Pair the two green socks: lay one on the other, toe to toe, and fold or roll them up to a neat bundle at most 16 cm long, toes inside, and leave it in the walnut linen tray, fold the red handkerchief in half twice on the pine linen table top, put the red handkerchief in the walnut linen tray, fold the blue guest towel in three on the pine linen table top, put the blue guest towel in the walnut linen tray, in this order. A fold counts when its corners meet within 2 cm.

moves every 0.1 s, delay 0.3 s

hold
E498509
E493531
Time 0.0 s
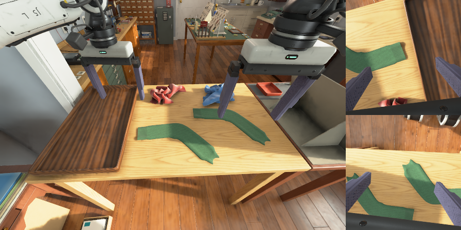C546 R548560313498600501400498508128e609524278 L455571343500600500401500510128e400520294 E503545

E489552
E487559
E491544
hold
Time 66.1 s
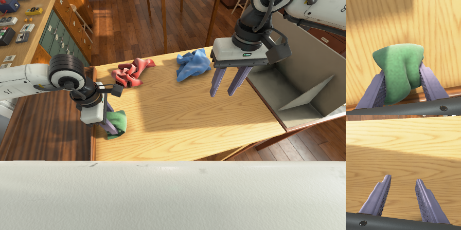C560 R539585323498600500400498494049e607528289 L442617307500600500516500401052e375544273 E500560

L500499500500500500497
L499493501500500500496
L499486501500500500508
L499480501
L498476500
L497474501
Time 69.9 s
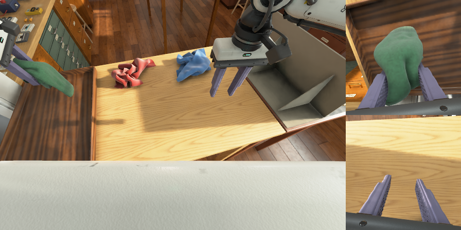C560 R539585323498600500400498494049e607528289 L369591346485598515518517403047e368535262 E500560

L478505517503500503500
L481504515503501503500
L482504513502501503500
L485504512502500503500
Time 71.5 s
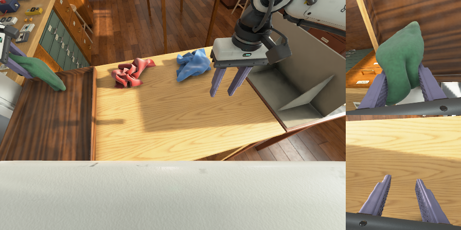C560 R539585323498600500400498494049e607528289 L351596360477595521514525404047e374537272 E500560

hold
hold
hold
hold
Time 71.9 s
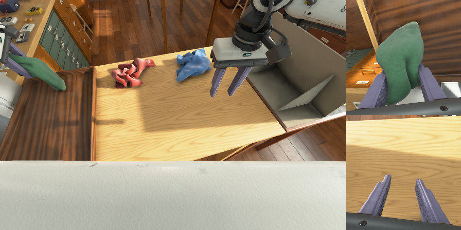C560 R539585323498600500400498494049e607528289 L351596360477595521514525404047e374537272 E500560

hold
hold
hold
hold
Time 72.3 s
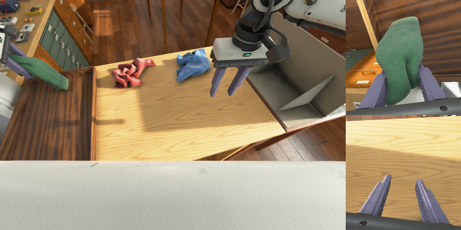C560 R539585323498600500400498494049e607528289 L351596360477595521514525404047e373537272 E500560

hold
hold
hold
hold
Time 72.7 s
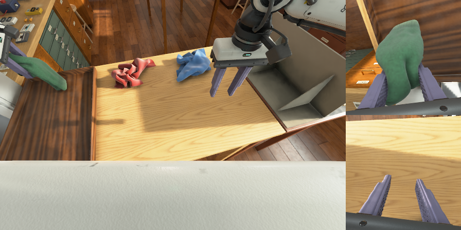C560 R539585323498600500400498494049e607528289 L350596360477595521514525404047e373537272 E500560

L499500500
hold
hold
hold
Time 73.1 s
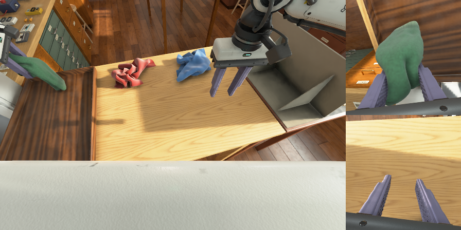C560 R539585323498600500400498494049e607528289 L350596360477595521514525404047e373537272 E500560

hold
hold
hold
L499494500e500502500
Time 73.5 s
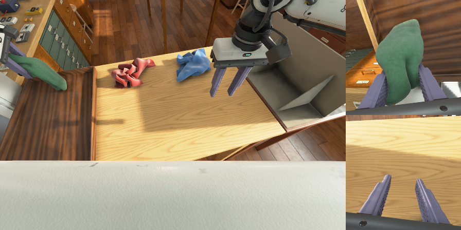C560 R539585323498600500400498494049e607528289 L350596360477595521514525404047e374537272 E500560

L498489500
L497487500
L497486501
L497487501
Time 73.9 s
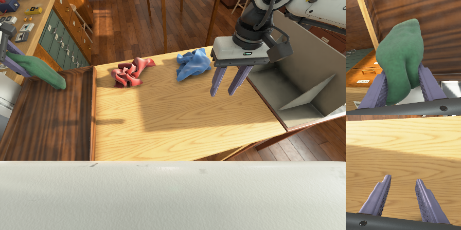C560 R539584323498600500400498494049e607527289 L350593360477595521514525404047e374536272 E500560

L498489501
L499493500
hold
hold
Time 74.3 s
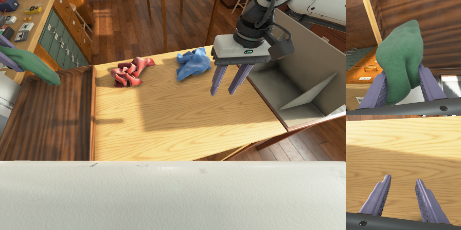C560 R539583323498600500400498494049e606527289 L349587361477595521515525404047e374534273 E500560

hold
hold
hold
hold
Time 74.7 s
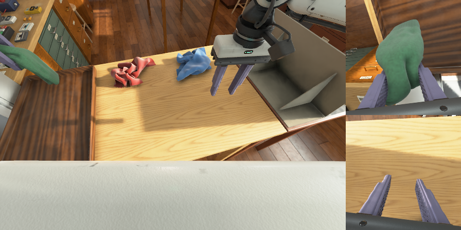C560 R539583323498600500400498494049e606527289 L349586361477595521514525404047e374533273 E500560

hold
hold
hold
hold
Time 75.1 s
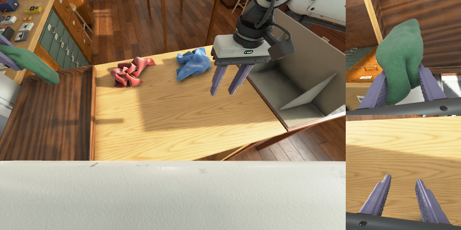C560 R539583323498600500400498494049e606527289 L348586361477595521514525404047e374533273 E500560

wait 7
L500505500500500499500
L501510499500500498500
L501513498500500498500
L501515498
L502515498499500498500
L502513499
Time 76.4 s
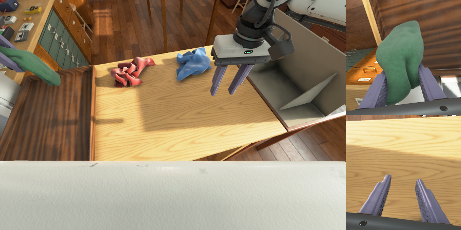C560 R539583323498600500400498494049e606527289 L349589360478595521515525404047e374534273 E500560

L504510501500500498500
L507508501
L511507502501500498500
L514507503
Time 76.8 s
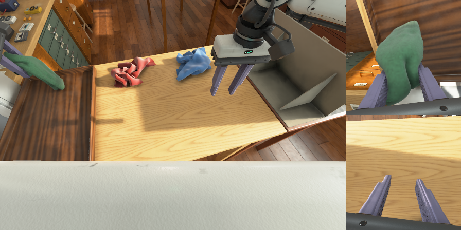C560 R539583323498600500400498494049e606527289 L349595360481596520515523404047e374536273 E500560

L515507503500500498500
L515508503
L514508503500500498500
L514509503
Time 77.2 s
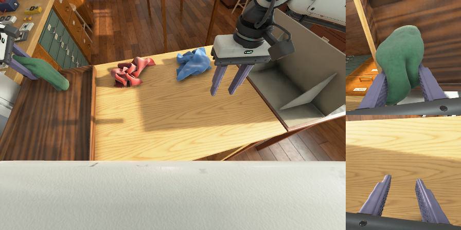C560 R539583323498600500400498494049e607527289 L354598361483596521516524404047e374538272 E500560

L514509503500500498500
L514509504500500498500
L513509504500500498500
L513511504500500498500
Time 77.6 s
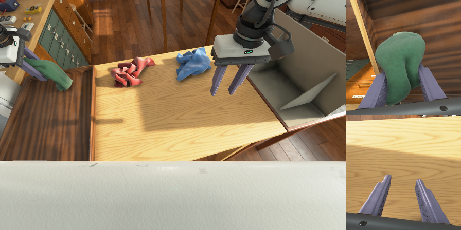C560 R539583323498600500400498494049e606527289 L361602362485597521517523404047e375539273 E500560

L513511503500500498500
L513510502500500498500
L514511503500500498500
L515513504500500498500
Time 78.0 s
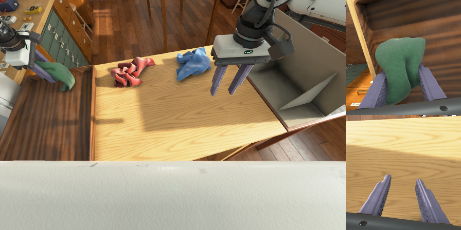C560 R539583323498600500400498494049e606527289 L366606364488597521517523404047e376541275 E500560

L515514504500500497500
L514514503500500497500
L512513503500500498500
L512511503500500498500
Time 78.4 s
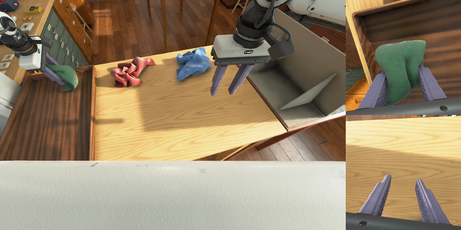C560 R539583323498600500400498494049e606527289 L373612365491597521518522404047e377543276 E500560

L510509503
L507507502
L506507502
L505507502
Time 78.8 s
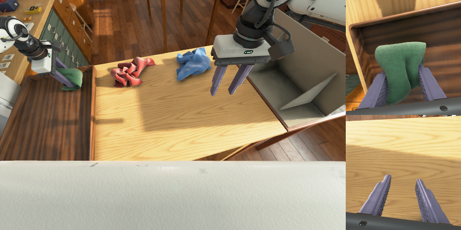C560 R539583323498600500400498494049e606527289 L378617366494598520519521404047e379546278 E500560

L504506502
L503504502
hold
hold
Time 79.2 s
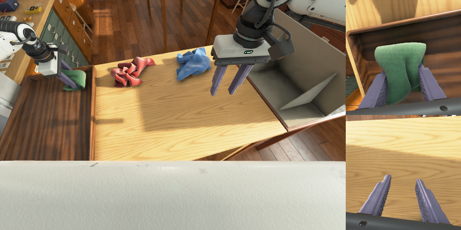C560 R539583323498600500400498494049e606527289 L380620367495598520519521404047e381547279 E500560

hold
L500500499500500500510
L500499499500500500520
L500498499
L500497500500500500530
L500497500
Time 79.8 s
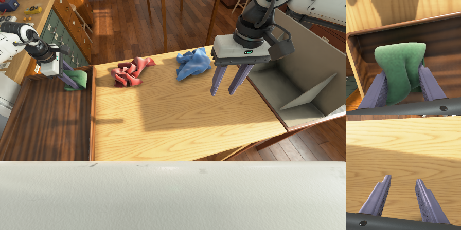C560 R539583323498600500400498494049e606527289 L381621368494598520519521404047e381547280 E500560

L500497500500500500517
L500497500
L500497500500500500511
L500497500
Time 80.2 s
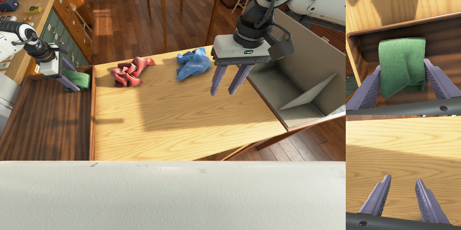C560 R539583323498600500400498494049e606527289 L381620367494598520519521404077e381547280 E500560

L500497500500500500510
hold
L500499500
hold
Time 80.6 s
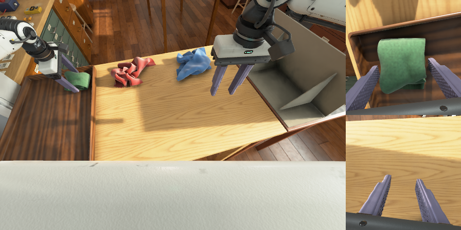C560 R539583323498600500400498494049e606527289 L381618367494598520519521404098e381547279 E500560

hold
L500497499
L500492498
L501485497
L501480495
